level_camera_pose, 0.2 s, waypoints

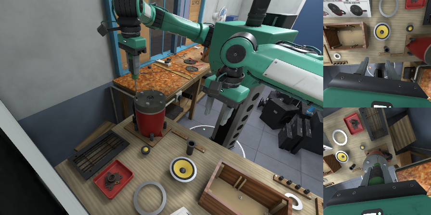R -100 233 542, 0 100 0, -67 0 74, 29. L 186 305 360, 0 100 0, -63 0 78, 50. Base. Camera 602, 2 61 79, 100 -4 0
R475558386500600500433500574029 L546576340500600500437500578050 B500500500

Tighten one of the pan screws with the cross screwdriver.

R475559386500600500431500572000 L546576340500600500438500578050 B500500499
